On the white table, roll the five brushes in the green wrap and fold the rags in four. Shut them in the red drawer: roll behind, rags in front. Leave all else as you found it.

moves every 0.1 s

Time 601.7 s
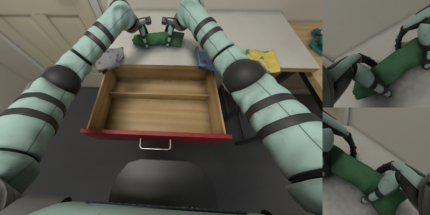C564 R505595392469595500494498600076t513496605i518583605m504587605e551559299 L481593388530595504507502400076t513505605i517418605m503414605e427566302 E503550

Rt499504501i500497501m499497501 Lt499499500m500501500
Rt500511501i500493501m499495500 Lt500492501i500505501m500503500
Rt500499500i500501500 Lt499500500i500499500
Rt500500499i500499499m500494500 Lt500497500i500503500m500505500
Rt500496499i500503499m500499500 Li500500499m500501500
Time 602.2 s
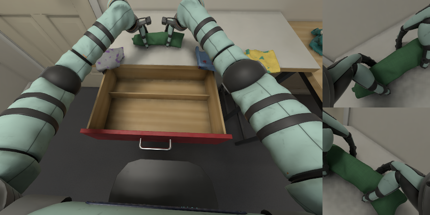C564 R505594392469595500494498600069t513499605i518580605m504583605e551559299 L481593388530595504507502400069t513501605i517420606m503418605e427566302 E503550

Rt500504500i500497500m500498501 Lt500493501i500505501m500503501
Rt500513501i500492501m500494501 Lt500484500i500510500m500506500
Rt500520500i500486501m500492501 Lt501482500i500512501m500507500
Rm500491500 Li500509500m500506500
Rt500509499m500493500 Lt501488498i500510499m500508500
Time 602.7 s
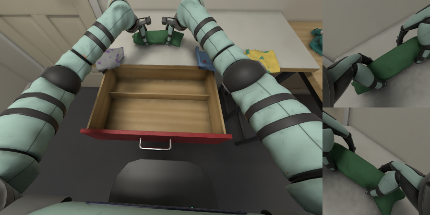C564 R505594392469595500494498600044t513516605i518568606m504577605e551559299 L481593388530595504507502400042t514483605i517432606m503425605e427566302 E503550

Rt501511497i500490498m500488499 Lt500492498i500509498m500510499
Rt501508497i500492498 Lt500496499i500508499
Rt500499499i500499499m499494500 Lt499504500i500501500m500503500
Rt499489501i500507500m499501501 Lt499511501i500494501m500497501
Rt499487501i500509500m499503501 Lt499513500i500493500m500495501
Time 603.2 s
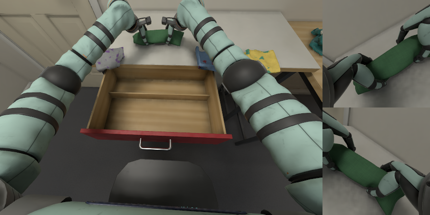C564 R505594392469595500494498600040t513515604i518566605m504569605e551559299 L481593388530595504507502400041t513485605i518433606m504432605e427566302 E503550

Rt499489501 Li500493499
Rm500503501 Li500497500m500497500
Rt500498500m500504501 Lt500502500i500499500m500498500
Lm500498500
Rt500502500i500498501m500500501 Lt500497500m500501500
Rt501508500i500494500m500497500 Lt500491500i500503500m500503500
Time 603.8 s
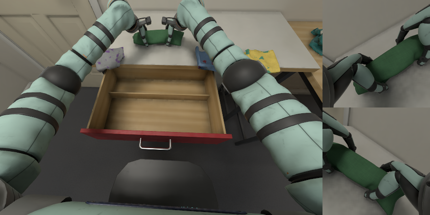C564 R505594392469595500494498600049t512508605i518571605m504570605e551559299 L481593389530595504507502400051t513491604i518429605m504428605e427566302 E503550

Rt501515499i500489500m500495500 Lt501485499i500508500m500505500
Rt501520497i499487498m500492499 Lt501480497i500512499m500507499
Rt500510498i500493499 Lt500504500i500501500m500502500
Rt500504500m499494500 Lt499510501i500497500
Rt500499500i500497500m499496500 Lt499514501i500495500
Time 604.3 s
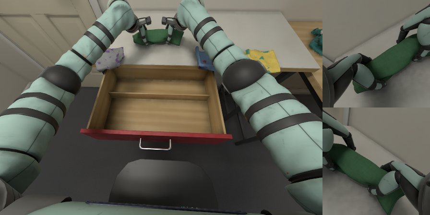C564 R505594392469595500494498600027t513522604i518561605m504563604e551559299 L481593388530595504507502400041t513487604i518433605m504433605e427566302 E503550

Rt500498501 Lt500506500i500498500
Rt500498500i500499500 Lt500498500i500501500
Rt500497501i500501501m500501501 Lt501490500i500505500m500502500
Rt500495500i500503500m500502501 Lt501484498i500509499m500504499
Ri500504500m500503501 Lt501480496i499513498m500507499
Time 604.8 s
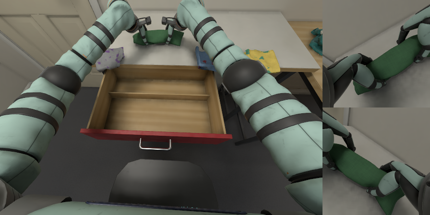C564 R505594392469595500494498600032t513517604i518562605m503561604e551559299 L481593388530595504507502400031t513480604i518438605m504435605e427566302 E503550

Rt500496500 Lt500503500i500499500m500502500
Rt500498500m500504501 Lt499508501
Rt500501500i500499500m500501501 Lt500506502i500498501m500499501
Rt500509499i500495500m500499500 Lt500494500i500505500m500502500
Rt501516497i500490498m500496499 Lt501484497i500511498m500505499
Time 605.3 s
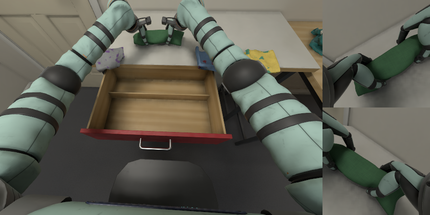C564 R505594392469595500494498600031t513518604i518562605m504562604e551559299 L481593388530595504507502400030t513481605i518439605m504437605e427566302 E503550

Rt501520496i500488498m500494499 Lt502480495i500513497m500506499
Rt501516496i500490498m500494499 Lt502482495i500512497m500506499
Rt501512497i500491498m500495500 Lm500505499
Rt501509497i499491498m500495500 Lt501487496i499511498m500504499
Rt501507498i499492498m500496500
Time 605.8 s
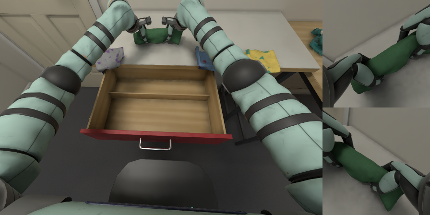C564 R505595392469595500494498600007t514534601i517554604m504554604e550559299 L481593388530595504507502400013t514470602i517445604m504445603e427566302 E503550

Rt501507498i499491498m500496499 Lt500488496
Rt500503500i500494499m500497500 Li500510497m500502500
Rt499498502i500498501m500500501 Lt500490497i500511497m500503500
Rm500500501
Rm500500501 Lt501491497
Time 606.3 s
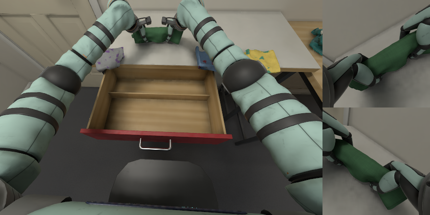C564 R505595392469595500494498600006t513532603i517551604m504551604e551559299 L481593388530595504507502400006t513466601i517449604m504448603e427566302 E503550

Rt500502500i500497500m500499501 Lt501490497i500509498m500502500
Ri500497499
Rm500498500
Rt501506499i500496499m500498500 Lt501490497i499510497m500501500
Rt501507498i500495499m500497500 Li499511497m500501500
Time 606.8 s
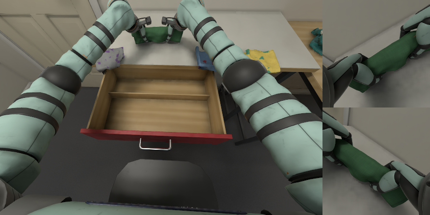C564 R505594392469595500494498600003t513533603i517549604m504549604e551559299 L481593388530595504507502400004t514465602i518449604m504450603e427566302 E503550

Rt501508497
Rt501508497i500494498m500497499 Lt501490496m500502499
hold
Lt501490496i500509497
Rt500506498i500496499m500499500
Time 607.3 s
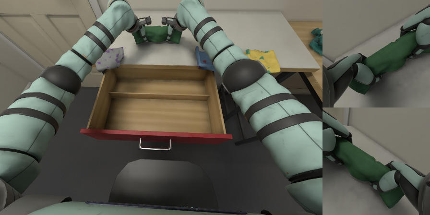C564 R505595392469595500494498600000t514535602i518547604m504547603e550559299 L481593388530595504507502400000t514464601i518452604m504452603e427566302 E503550

Rt500505498i500497499
Rt500504499
Rt500503499i500498499
Rt500502500i500498500
Rm500500501
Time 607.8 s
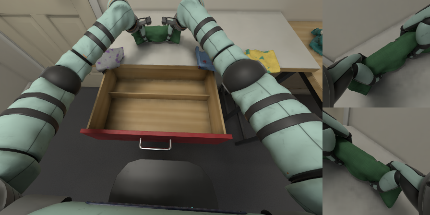C564 R505595392469595500494498600000t514535603i518548604m504547604e550559299 L481593388530595504507502400000t514464601i518452604m504452603e427566302 E503550

Rt500501500i500499500
hold
Rt500501500
Rt499500500i499500500
Rt499499500
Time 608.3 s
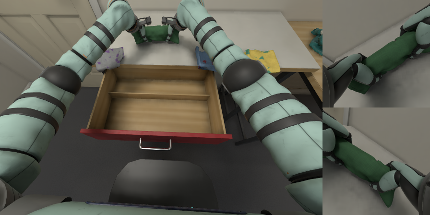C564 R505594392469595500494498600002t513533604i517549605m504547604e550559299 L481593388530595504507502400000t514464601i518453603m504452603e427566302 E503550

Rm500501501
Rt500499501i500500501
Ri501500500
Rt500501500
hold
